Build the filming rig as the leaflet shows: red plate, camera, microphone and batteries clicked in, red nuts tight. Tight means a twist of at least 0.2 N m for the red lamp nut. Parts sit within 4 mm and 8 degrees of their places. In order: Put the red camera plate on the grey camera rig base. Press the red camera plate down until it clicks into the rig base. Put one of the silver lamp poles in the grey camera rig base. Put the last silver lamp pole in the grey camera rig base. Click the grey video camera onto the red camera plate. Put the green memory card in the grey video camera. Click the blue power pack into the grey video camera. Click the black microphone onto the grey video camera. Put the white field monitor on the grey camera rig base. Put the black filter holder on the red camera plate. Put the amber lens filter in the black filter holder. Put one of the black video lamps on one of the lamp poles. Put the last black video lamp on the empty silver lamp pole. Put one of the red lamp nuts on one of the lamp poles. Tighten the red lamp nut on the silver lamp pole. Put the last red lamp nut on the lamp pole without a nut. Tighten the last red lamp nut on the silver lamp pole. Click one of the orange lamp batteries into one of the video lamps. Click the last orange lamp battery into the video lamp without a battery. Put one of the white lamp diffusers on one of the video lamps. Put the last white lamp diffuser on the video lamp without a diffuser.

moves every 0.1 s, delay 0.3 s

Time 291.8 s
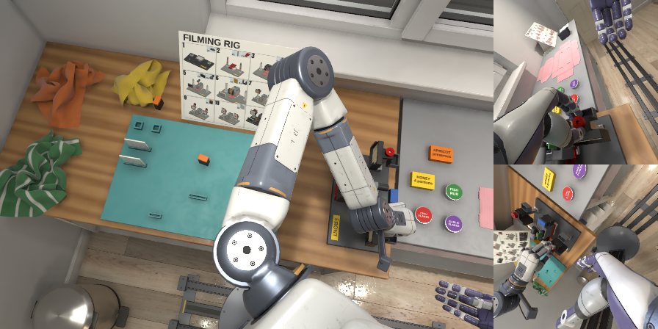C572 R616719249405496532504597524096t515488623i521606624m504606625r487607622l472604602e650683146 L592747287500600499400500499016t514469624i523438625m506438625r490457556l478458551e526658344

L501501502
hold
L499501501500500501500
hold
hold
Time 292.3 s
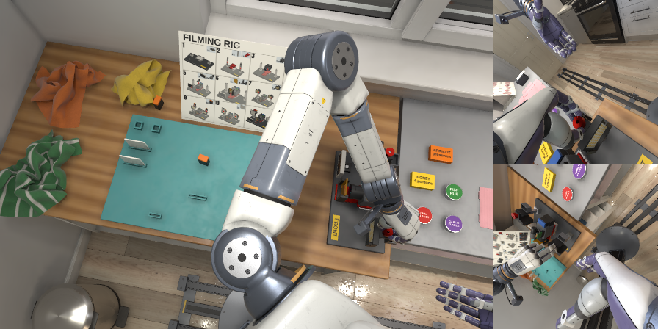C572 R616719249405496532504597524096t515488623i521606624m504606625r487607622l472604602e650683145 L593747287500600499418501557016t513469624i523438625m506438625r490457556l478458551e532640342

hold
L500501501500499500500t501490497i499506498m500504498
L498500501500497500500t500499500i500500501m500501500
L498500501500492500500t500502500i500498500m500498500
L499501500501485500500t500504500i500496500m500496500
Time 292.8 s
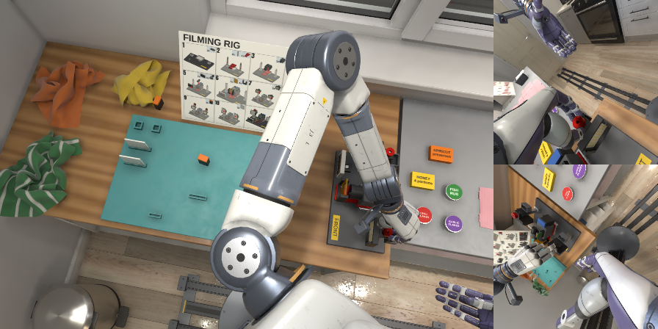C572 R616719249405496532504597524096t515488623i521606624m504606625r487607622l472604602e650683145 L593747287499600499418500557016t513469624i523438625m506438625r490457556l478458551e532639341

L500501499501471500500t501508500i500491499m500490500r500501502l500501501e471544513
L500501499501456500500t502508500i500491500m500491500r500504504l501503503e471557510
L500500501501446500500t501505500i500495500r500501505l500501504
L500499501501444499500t501501500r500501503l501501503e501554494
L501499500501444499500i501500500r500499505l501501506
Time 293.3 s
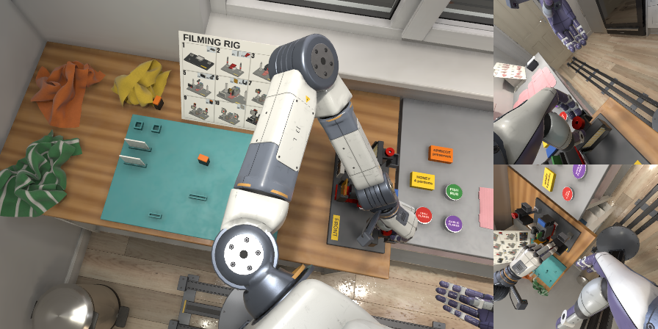C572 R616719249405496532504597524096t515488623i521606624m504606625r487607622l472604602e650683146 L592747287499600500405499533030t514476624i523431625m506431625r490458557l478459551e525648345

L502499499501444499500e530542482
L502500499500444500500
L501500500501444500500m500501500r500500502e537538473
L500500500501444500500
L500500499501444501500r500501501e538524470
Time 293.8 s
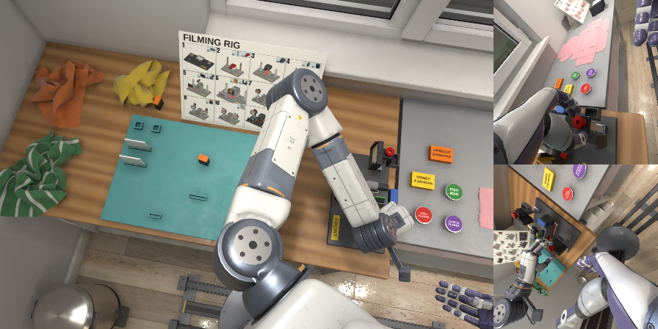C572 R616719249405496532504597524096t515488623i521606624m504606625r487607622l472604602e650683146 L592747287500600500417500445036t515479624i524427625m506427625r490459564l479461559e526673342

L501501498500444501500r500501501e541506473
L502500499501447501500e542487479
L502499499501465500500e528486487
L501499500501484500500
hold
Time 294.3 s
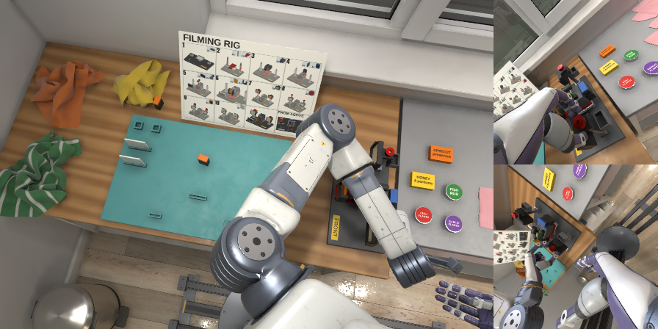C572 R616718249405496532504597524096t515488623i521606624m504606625r487607622l472604602e650683146 L592747287500600499502499400036t515479624i524427625m506428625r490460566l479461559e546685328

hold
hold
L501500499t500495500i500505500m500504500
L502500499500501501500
L502500499500502500500t500495500i500505500m500504500
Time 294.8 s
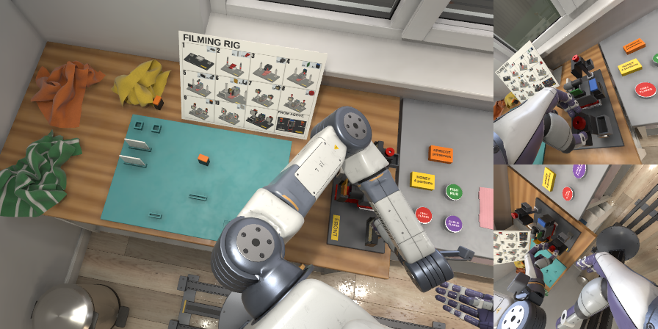C572 R616719249405496532504597524096t515488623i521606624m504606625r487607622l472604602e650683146 L592747287500600500516500401036t515479624i524427625m506428625r490460566l479461559e549683326

L501500500500503500500t500496500i500505500m500504500
L499500500500506500500t500496500i500505500m500504500
L499500501500510500500t500496500i500505500m500504500
L500500501500519500500t500496500i500505500m500504500
L501500500500530500500t500501500i500505500m500499500e495479513
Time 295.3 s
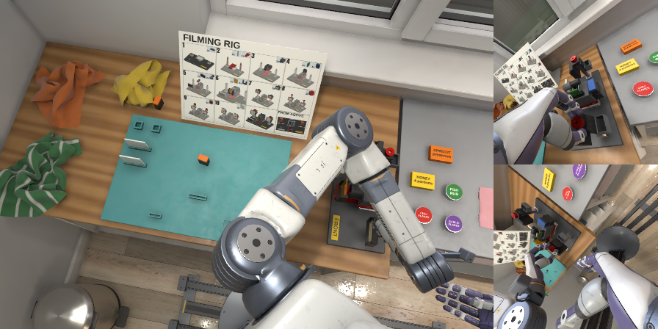C572 R616719249405496532504597524096t515488623i521606624m504606625r487607622l472604602e650683146 L593747287500600500513500401023t515472624i524434625m506434625r490460566l479461559e550682326

L501500500500544500500t500496499i499502499m500501499
L500500500499553500500t500488496i499504498m500504498r500500498l500499499e483463523
L499500500499559500500t501480494i498507497m500508497r500500497l500500497
L499500500500560500500t501480493i499508497m500510496l501500497e470459526
L499500500500560500500t500482494r500500497l501500497e461468525
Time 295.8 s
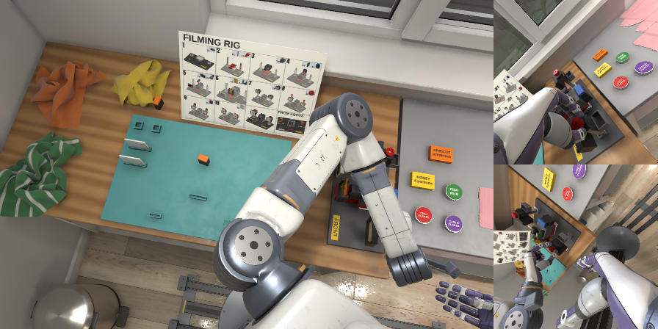C572 R616719249405496532504597524096t515488623i521606624m504606625r487607622l472604602e650683146 L593747287500600500466500406018t516471625i524440625m506435625r490460566l479461559e548675331

L500500500499561500500t500483494m500511496r500500497e451478524
L500500501499561500500l500500498e449484521
L499499501499560499500t499483494r500500497l500500498e466475513
L499500501499560499500e492462503
L501500500499557500500r500499497l500499498e520447492
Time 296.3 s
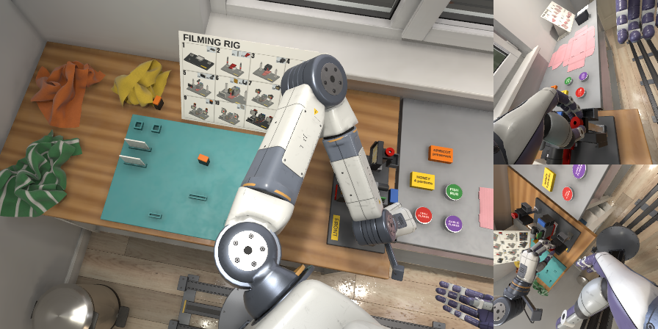C572 R616718249405496532504597524096t515488623i521606624m504606625r487607622l472604602e650683146 L592747287498600501401499486014t517468624i524441624m506436625r490460561l479461555e527658344

L503499501499538500500
hold
L501499501499503500500t498486496i499505499m500509497r500499498l500499499
Lt498489496i499504499m500508497
Lt498489497l500499499
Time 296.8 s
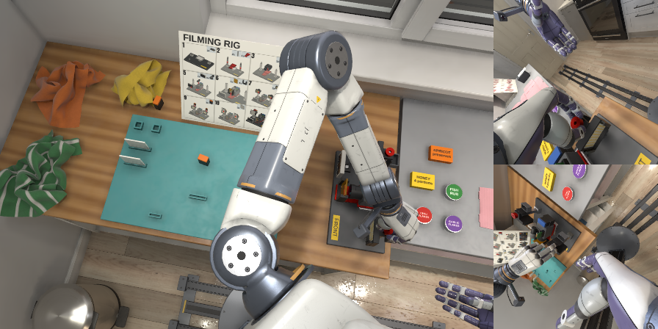C572 R616719249405496532504597524096t515488623i521606624m504606625r487607622l472604602e650683146 L592747287500600501417499556014t517468624i524441624m506436625r490459558l479460552e530642343

Lt498490497i499503499m500507498r499499499
L500499500500499500500t499496499i500501500m500503499r500499500
L499499500500498500500t500501500i500499500m500499500r500500501
L498499500500494500500t500502500i500497500m500497500l500501501
L499499500500488500500t500504500i500495500m500495500r500501500
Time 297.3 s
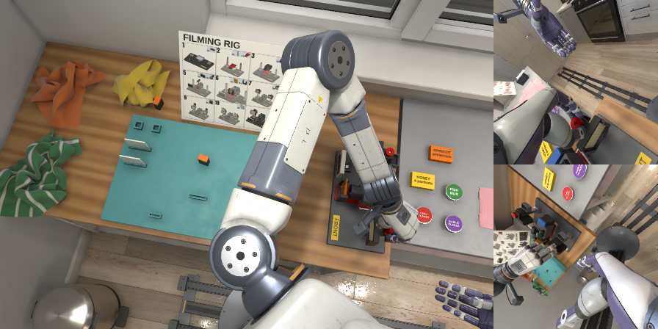C572 R616719249405496532504597524096t515488623i521606624m504606625r487607622l472604602e650683146 L592747287500600500417500556016t516469624i524441625m506435625r490458556l478459551e531641342

L499500499500474500500t500509500i500488500m500491500r500501502l500500502
L499501499500459500500t499508500i500490500m500495500r500500504l500501503
L499501500500448500500r500501504e475565503
L500499502500444500500m500501500r499499504l501502503
L501499500501443499500r500501505l501502503e517547487
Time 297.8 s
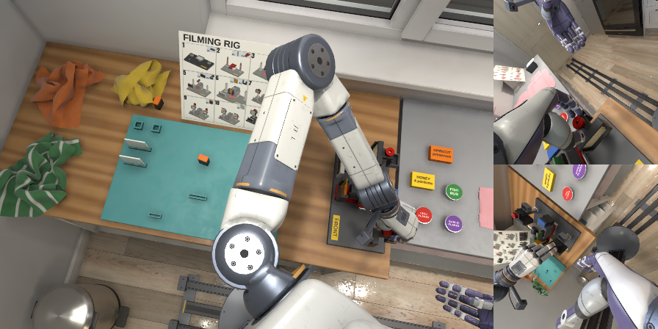C572 R616719249405496532504597524096t515488623i521606624m504606625r487607622l472604602e650683146 L592747286500600500407500536031t516476624i524431625m506428625r490459558l478459553e524649345

L502500499501443500500
L502501498501443500500r500501503l501500502e537541477
L501500499501444500500
L500500499501444500500e536538469
L500500499501444500500l500499501e534532468
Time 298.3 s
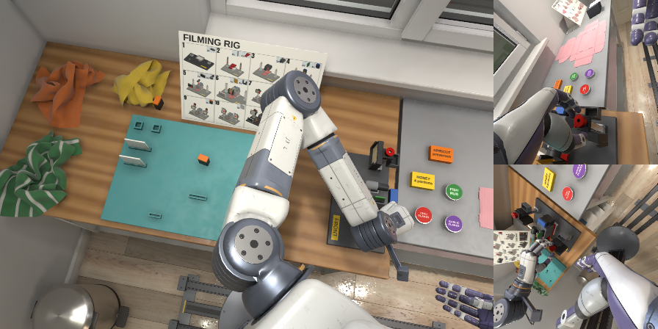C572 R616719249405496532504597524096t515488623i521606624m504606625r487607622l472604602e650683146 L592746287500600499415499448037t515479624i524428625m506428625r490460565l479462557e523675342

L500501498500445501500e543505474
L501500499501447501500e549478481
L502499500501460501500l500500501e540471489
L502499500501480501500
hold
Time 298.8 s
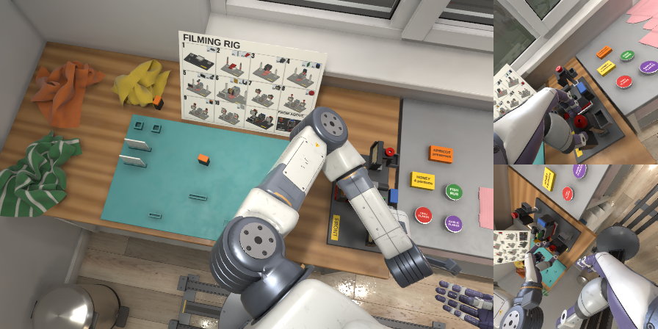C572 R616719249405496532504597524096t515488623i521606624m504606625r487607622l472604602e650683146 L591747287500600499490499401037t515479624i524428625m506428625r490460566l479461559e539690329

hold
L499499500500500500500
L500500500
Lt500495500i500504500m500505500
L502501500500501500500
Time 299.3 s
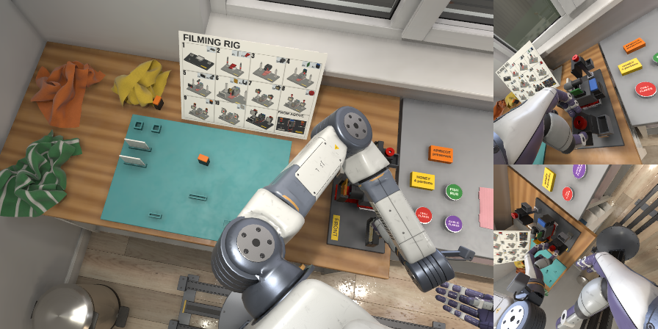C572 R616719249405496532504597524096t515488623i521606624m504606625r487607622l472604602e650683146 L592746287500600500516500401037t515479624i524428625m506428625r490460566l479461560e549683326

L502501499m500505500
L501501499500502500500t500496500i500504500m500505500
L500500499500503500500m500505500
L500500500500506500500t500496500i500504500m500505500
L500500500500512500500t500496500i500504500m500506500
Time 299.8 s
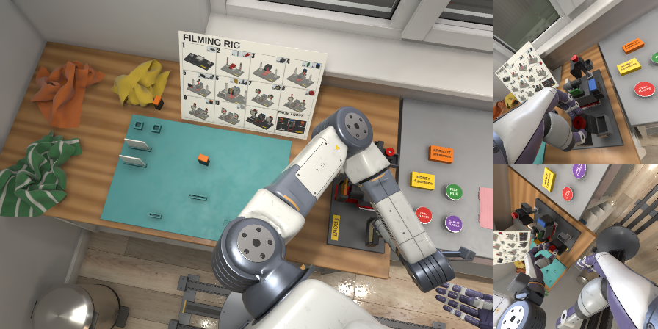C572 R616719249405496532504597524096t515488623i521606624m504606625r487607622l472604602e650683146 L592747287500600500516500401027t515474624i524432625m506433625r490460566l479461560e550683326

L500500500500522500500t500499500i500504500m500501499e497485509
L500500500500533500500t500501500i500504500m500500499
L500500500500546500500t500495499i499501500m500504499e489468519
L500500501500555500500t501486497i499504499m500507498r500499498l500500498
L500500500499559500500t501480494i498506498m499510497r500500497l501500497e474460526
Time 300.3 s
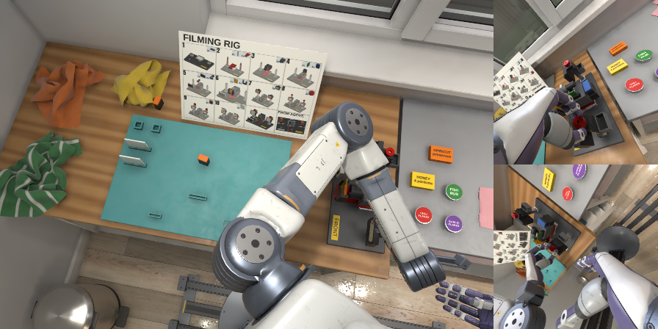C572 R616719249405496532504597524096t515488623i521606624m504606625r487607622l472604602e650683146 L592747287500600500494500400020t516472625i524436625m506438625r490460566l479461560e549680328

L500500500499559500500t501479493i499509497m499510496e469459526
L499500500499560500500r500500497l501499497e459468525
L499500500499560500500t500481494i499510497m500511496r500500497e451480523
L499500500499560500500l500500498e451487519
L499500500499560499500t499481494r500500497l500500498
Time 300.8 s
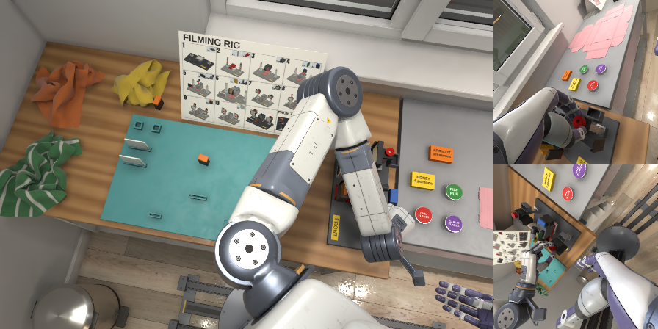C572 R616719249405496532504597524096t515488623i521606624m504606625r487607622l472604602e650683146 L593747287499600500412499453016t517469624i524437625m506439625r490460563l479461556e536660340

L500500500499560499500e498458501
L501500500499553500500m500511495r500499497l500499498e523451490
L503499501499533500500
hold
L500500501499502500500t499484495i498507498m500509496r500499498l500499498
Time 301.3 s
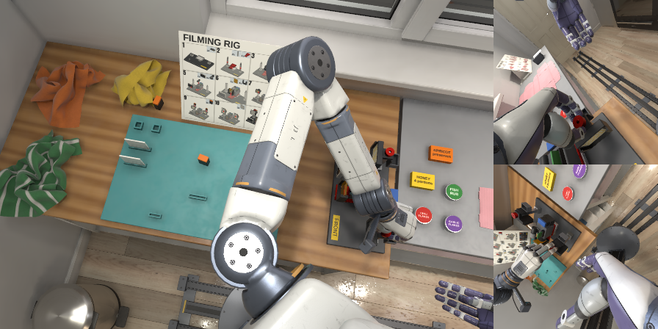C572 R616719249405496532504597524096t515488623i521606624m504606625r487607622l472604602e650683146 L592747286500600501408499539016t516470624i524438625m506440626r490460559l479460553e525650345

Lt498486496i499506498m499508497
hold
Lr499498499
Lt499490498i499504499m500505498r500499500
L501499499500499500500t500498500i500501500m501501500r500500501
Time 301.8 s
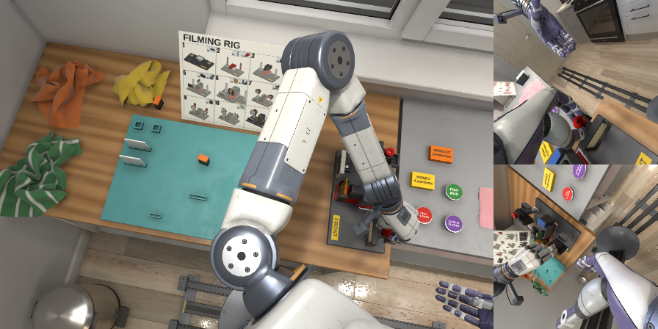C572 R616719249405496532504597524096t515488623i521606624m504606625r487607622l472604602e650683146 L592747287500600500418500557017t516470625i524438625m506440626r490458556l478459551e531641342

L500499500500496500500t501501500i500498500m501498500r500501500
L499500500500492500500t501503500i500496500m500496500r500501500
L499500499500483500500t500506499i500493500m500491499r500501501l500500501
Re500500500 L499500499500468500500t500509499i500491500m500488499r500500504l501502503e467550511
L500500500500453500500t499505500i500494500m500492500r500501504l500501504
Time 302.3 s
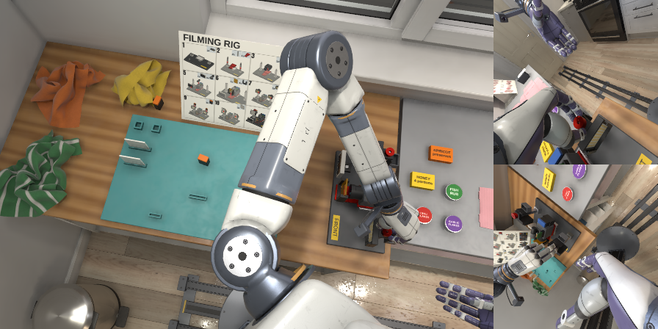C572 R616719249405496532504597524096t515488623i521606624m504606625r487607622l472604602e650683146 L592747287500600500416500554020t516472625i524436625m506438626r490458556l478459551e530642343

L500500502500446500500m500497500r500501507l501502504e486559498
L501500501500443500500r500501505l500501505
L502500500501444499500t500499500r500500504e523545484
L502501498501444499500r500500502
L501500499501445500500r500500502l500500502e537539474
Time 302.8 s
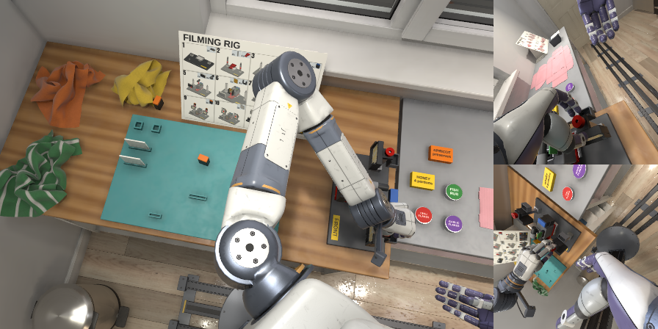C572 R616718249405496532504597524096t515488623i521606624m504606625r487607622l472604602e650683146 L592747287499600499401499483037t515479625i524428625m506427625r490460563l479461556e520668345

L500500499501444500500
L500500500501444500500e535536468
L500501499501444501500e538522470
L501500499500444501500e547492476
L502499498501450501500e547475483
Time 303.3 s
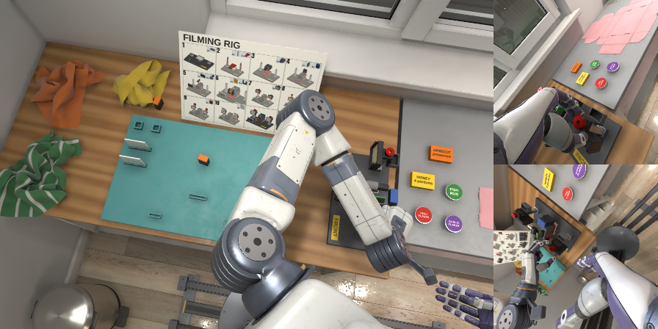C572 R616719249405496532504597524096t515488623i521606624m504606625r487607622l472604602e650683146 L592747287500600499454500411036t515479625i524427625m506427625r490460566l478461559e534688333

L502499499501469501500e530479490
L500500500501487501500
hold
hold
L500500500
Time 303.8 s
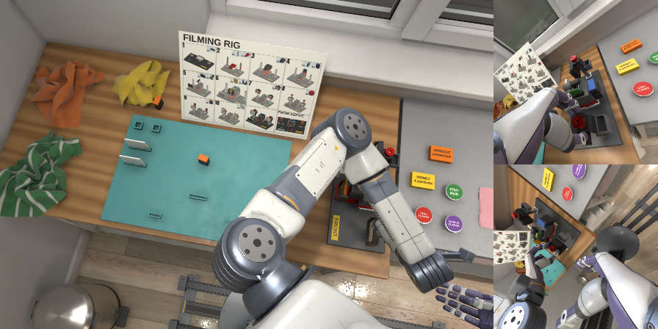C572 R616719249405496532504597524096t515488623i521606624m504606625r487607622l472604602e650683146 L593747287500600500516500401036t515479625i524427625m506427625r490460566l478461560e549683326

hold
L502500499
L502500499
hold
hold
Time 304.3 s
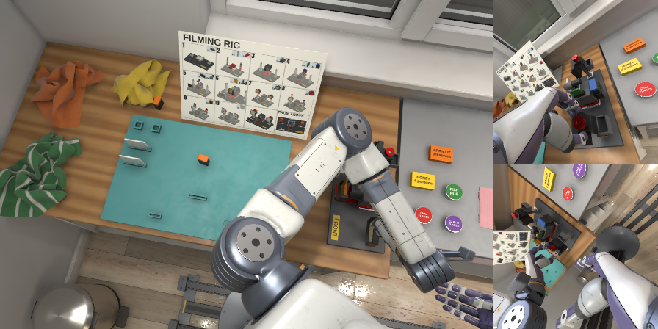C572 R616719249405496532504597524096t515488623i521606624m504606625r487607622l472604602e650683146 L592747287500600500517500401036t515479625i524427625m506427625r490460566l478461560e550683326

hold
hold
Lt500497500i500502500m500502500
L499501500500501500500t500494500i500505500m500505500
L499501500500502500500m500505500
L499501500500503500500t500495500i500505500m500505500
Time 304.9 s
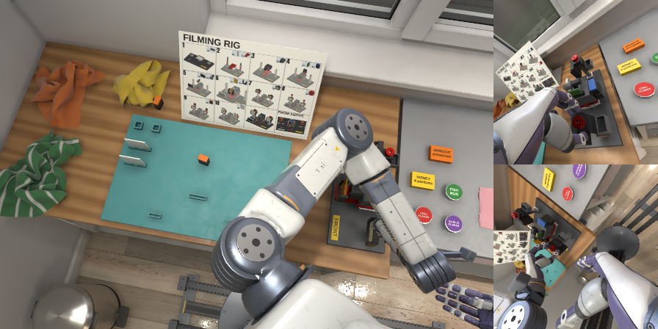C572 R616719249405496532504597524096t515488623i521606624m504606625r487607622l472604602e650683146 L593747287500600500517500401036t515479625i524428625m506427625r490460566l478461560e550683326

L500500500500506500500t500495500i500505500m500505500
L500500500500510500500t500495500i500505500m500505500
L500500501500519500500t500495500i500505500m500505500e498484509
L500500500500530500500t500499500i499501500m500501500
L500500500500544500500t500491497i499504498m500503498r500500499l501500499
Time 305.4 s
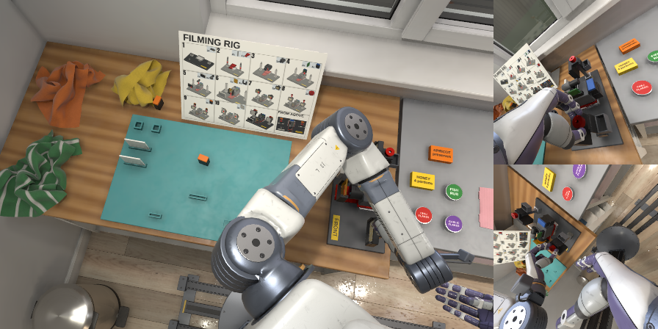C572 R616719249405496532504597524096t515488623i521606624m504606625r487607622l472604602e650683146 L592747286500600500511500401021t515471625i524435626m506435625r490460566l478461560e550683326

L500500500499553500500t501483494i498507497m500506497r500500497l501500497e482465523
L500499501499558500500t501479493i499510497m500509496
L500499501499559499500r500500497l501500497e470457526
L500499500499560499500r500500497l501499497e461466525
L499499499500560500500i498510497e452479524
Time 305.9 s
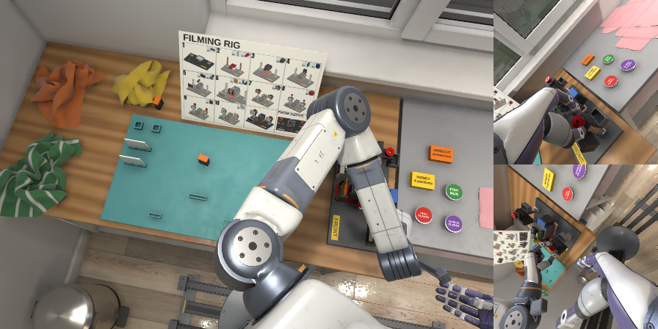C572 R616719249405496532504597524096t515488623i521606624m504606625r487607622l472604602e650683146 L593747287499600500449500414017t516469624i524436625m506437625r490460564l479461558e546672333

L500499499500560500500r500500497l500500498e451487520
L500500501499561500500r500500497l500500498e465479513
L501500501498560500500
L501499500498557499500r499499498l500499498e519449492
L502498500499537499500
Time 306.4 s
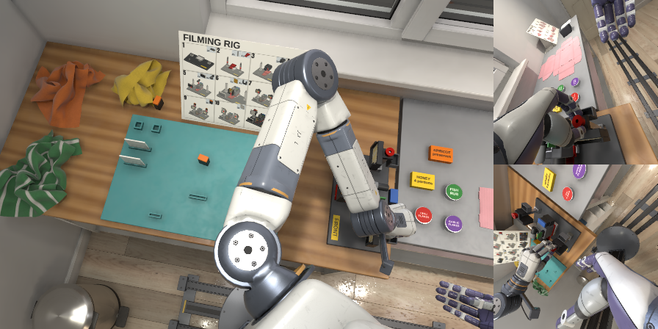C572 R616719249405496532504597524096t515488623i521606624m504606625r487607622l472604602e650682146 L592747286499600501400499506016t516468624i524437625m507437625r491460560l479461554e525656345

L503499501499516499500
Lr500499499l500499499
hold
hold
Lt500481494r500499499
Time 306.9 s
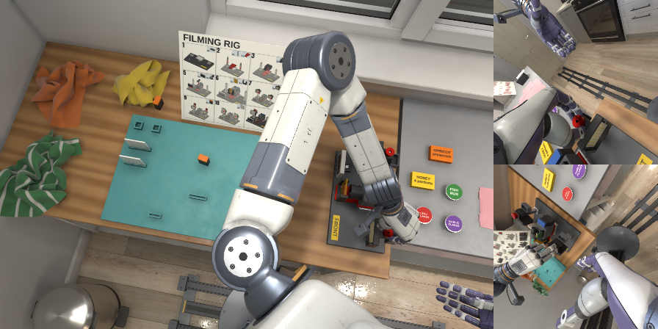C572 R616719249405496532504597524096t515488623i521606624m504606625r487607622l472604602e650683146 L593747286500600500418500557016t516468624i524437625m507437625r490459557l479459552e531642342

hold
L500499500
hold
hold
hold
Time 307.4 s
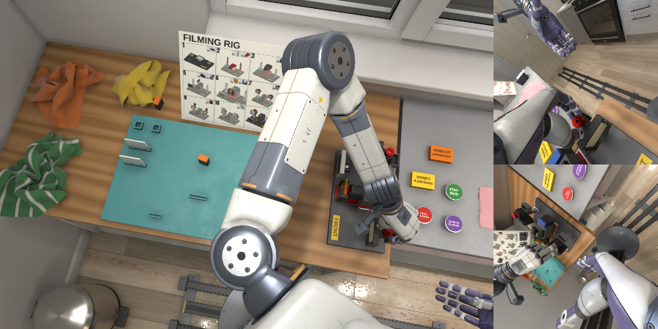C572 R616719249405496532504597524096t515488623i521606624m504606625r487607622l472604602e650683146 L593747287500600500417500556016t515468624i524437625m507437625r490458556l478459551e531642342

hold
L500499499
Lt500490497i499505498m500504498
L500499499500499500500t500499500i500500501m500501500
L500499500500495500500t500502500i500498500m500498500
L500499500500490500500t500504500i500496500m500496500
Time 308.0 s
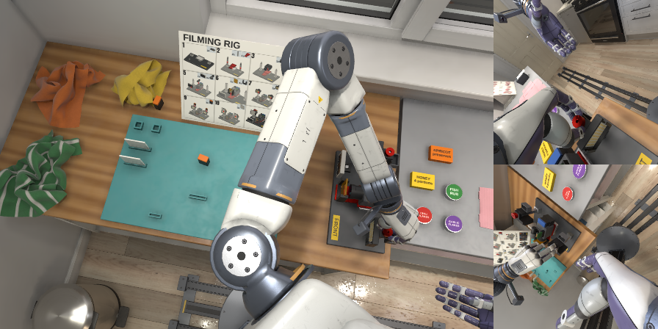C572 R616719249405496532504597524096t515488623i521606624m504606625r487607622l472604602e650683146 L592747287500600500417500556016t515468624i524437625m507437625r490458556l478459551e531641342

L500500499500479500500t500510499i500491499m500491499r500501502l500501501
L499501499500463501500m500492500r500503503l501503503
L498501500500450500500t500506500i500496500m500495500r500501506l500502505e473564504
L499499501501444500500t500501500r500500504
L501499501501444499500r500501503
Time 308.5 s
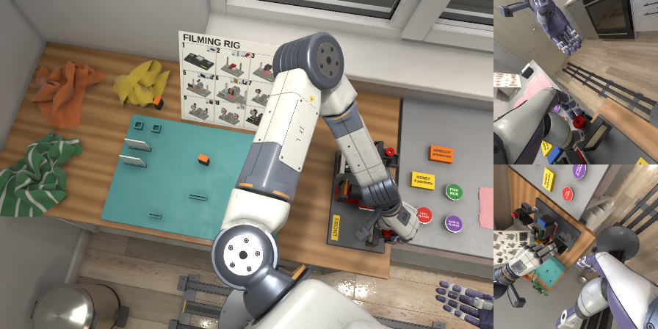C572 R616719249405496532504597524096t515488623i521606624m504606625r487607622l472604602e650683146 L593747286500600500411500545027t515474624i524432625m507432625r490458557l478459551e526648344

L501500500501444500500r500500502l501500502e524545483
L501501499501444500500r500500502
L501500499501444500500r500500502l501500502e537539474
L500500499501444500500r500500502l500500502
L500500499501444500500e536533468
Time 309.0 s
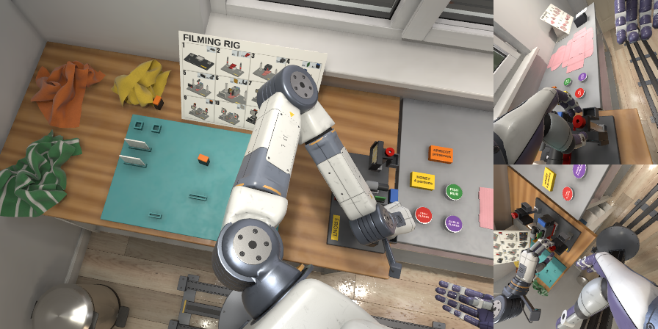C572 R616719249405496532504597524096t515488623i521606624m504606625r487607622l472604602e650683146 L592747287499600499412499452036t515479624i524428625m507427625r490460563l479461557e526678340

L500501499501444501500e541513472
L501500499501444501500r500500501l500500501e550484478
L501499499501455501500e542474485
L501498499501475500500
L500500500
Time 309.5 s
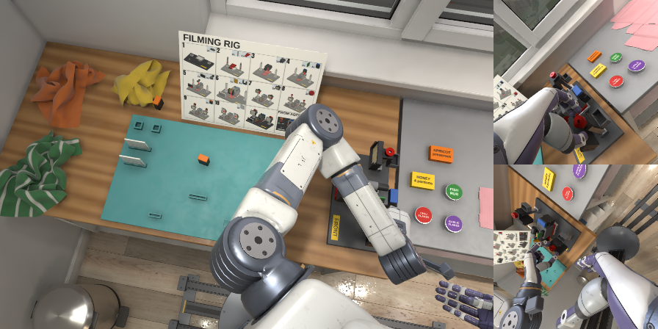C572 R616719249405496532504597524096t515488623i521606624m504606625r487607622l472604602e650683146 L592747287500600499485499401036t515479624i524428625m507427625r490460565l479461559e544688328

L499500500500499500500
hold
hold
hold
hold
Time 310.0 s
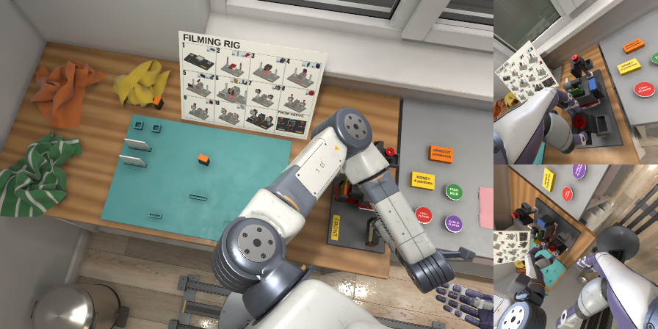C572 R616719249405496532504597524096t515488623i521606624m504606625r487607622l472604602e650683146 L592747287500600500516500401036t515479624i524428625m507427625r490460566l479461560e549683326

L502500501
L503500501
L503500501
hold
hold
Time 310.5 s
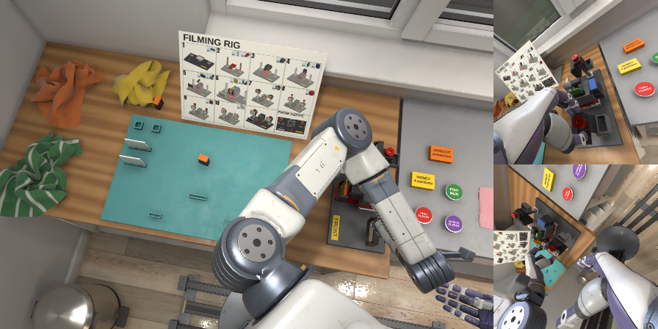C572 R616719249405496532504597524096t515488623i521606624m504606625r487607622l472604602e650683146 L592747287500600500517500401036t515479624i524428625m507427625r490460566l479461560e549683326

hold
hold
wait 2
L499500500
hold
hold
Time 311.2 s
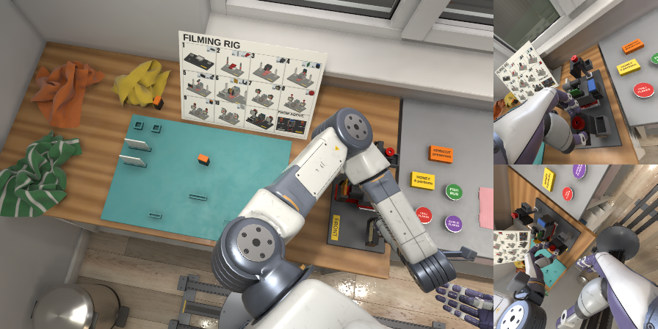C572 R616719249405496532504597524096t515488623i521606624m504606625r487607622l472604602e650683146 L593747287500600500516500401036t515479624i524428625m507427625r490460566l479461560e550683326

hold
L499501500t500496500i499505500m500504500
L498501500500501500500
L498501500500502500500t500496500i500505500m500504500
L499500500500503500500t500497500i500505500m500504500e502495501
L500500500500506500500t500497500i500505500m500504500
L500500500500510500500t500497500i500505500m500504500
L501500501500519500500t500496500i500505500m500504500
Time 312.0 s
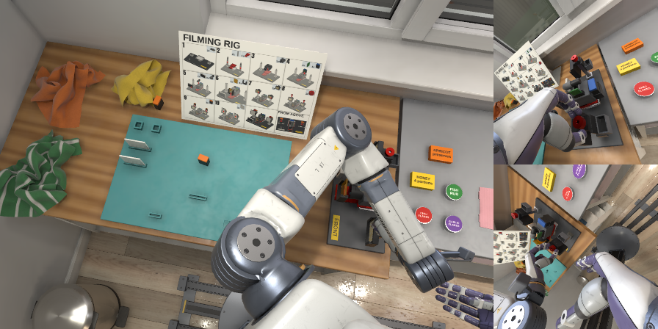C572 R616719249405496532504597524096t515488623i521606624m504606625r487607622l472604602e650683146 L592747287500600500515500401027t515475624i524433625m507431625r490460566l479461560e549683326

L500500501500530500500t500501500i500501500m500504500
L500500501500544500500m500504500e490469518
L499500500500554500500t500496499i500503499m500501500
L500499500500559500500t500487497i499508498m500502499r500499498l500499498e477458525
L499500499500560500500t501480495i498511497m499506497r500500497l501500497
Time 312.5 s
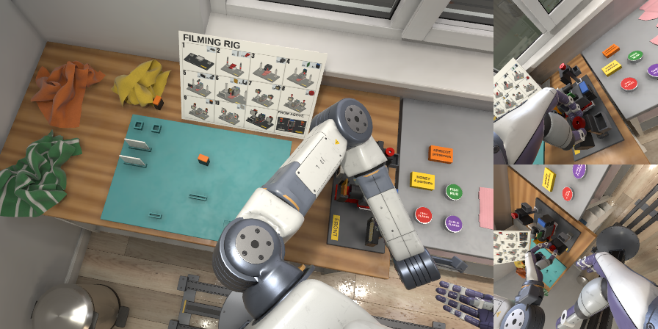C572 R616719249405496532504597524096t515488623i521606624m504606625r487607622l472604602e650683146 L593747287500600500484500401021t516473624i524437626m507437625r490460566l479461560e548678329

L499499500499560500500t501480494i498511496m499508496l501499497
L499500500499560500500i498512496m499509496r500500497l501499497e450478525
L499500500499560500500r500500497e449486521
L499500501499560500500r500500497l500500498e465479513
L500500500499561500500r500500497l500500498e492463503
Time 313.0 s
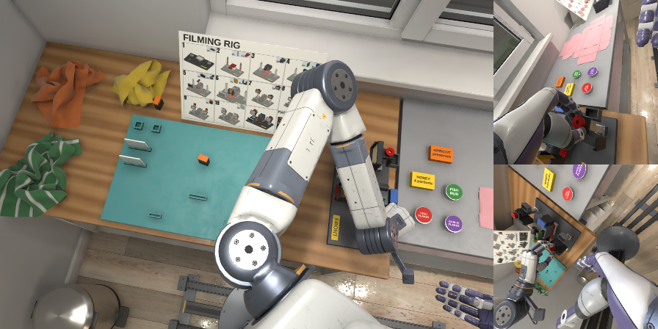C572 R616719249405496532504597524096t515488623i521606624m504606625r487607622l472604602e650683146 L592747287499600500409499458016t516470624i524438626m506439624r490460563l479460557e537661340

L501500500499556499500
L503499501499537499500r500499497l500499498e524461489
L502499502499516500500
hold
Lr499499499l500499498
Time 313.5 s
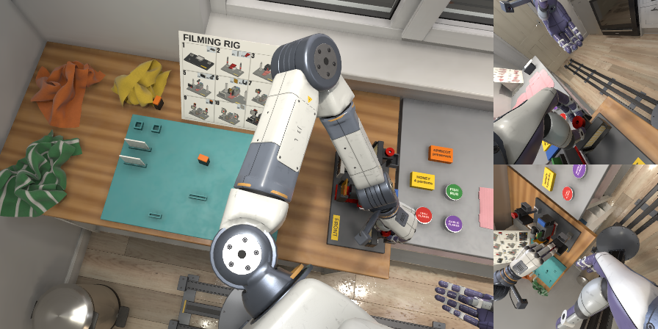C572 R616719249405496532504597524096t515488623i521606624m504606625r487607622l472604602e650683146 L592747287500600501414500551016t516470624i524439626m505439624r491460559l479460553e527647344

hold
hold
Li498512496r500499499
L502499499
hold
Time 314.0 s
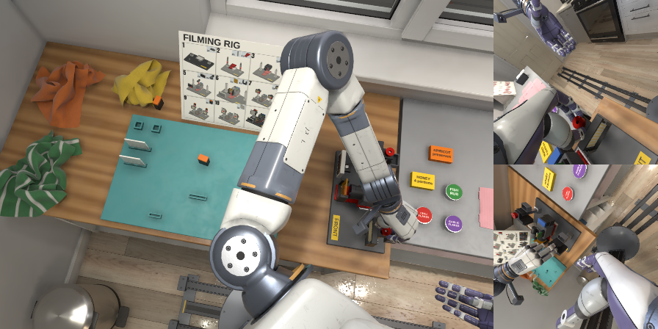C572 R616719249405496532504597524096t515488623i521606624m504606625r487607622l472604602e650683146 L592747287500600500418500557016t515470624i524439626m505439624r490458557l478458551e531641342

hold
hold
L501499500500499500500t500490497i499506498m500504498
L502499500500497500500t499500500i500501500m500501500
L501499499500493500500t500502500i500498500m500498500
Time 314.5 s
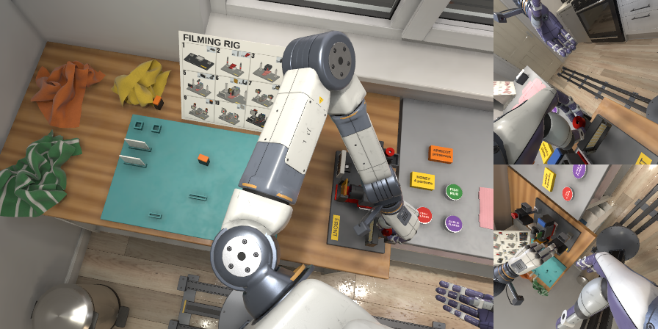C572 R616719249405496532504597524096t515488623i521606624m504606625r487607622l472604602e650683146 L592747287500600500417500556016t515470624i524439626m505439624r490458556l478458550e531641342

L500499499500486500500t500504500i500496500m500496500
Re500500501 L499500499500471500500t501508500i500488500m500490500r500501502l500501501e468546512
L499500501500456500500i499490500r500503503l500502505
L499500501500446500500t500504500i499494500m501494501r500501506l500501504e481563500
L500500502501444499500r500501504l501502504
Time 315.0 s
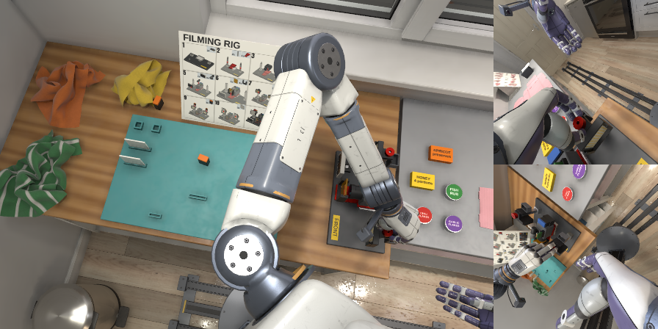C572 R616719249405496532504597524096t515488623i521606624m504606625r487607622l472604602e650683146 L593747287499600500411499545023t515474624i524436626m505436624r490458556l478458550e528646344

L502500500501444499500t500499500r500500503l501501504e520546485
L502501499501444500500t500499500m500499500r500500502l501501504
L502500498501444500500r500500502l500500503e537539476
L500500499501444500500r500500502
L500499499501444500500r500500502l500500501e535538468
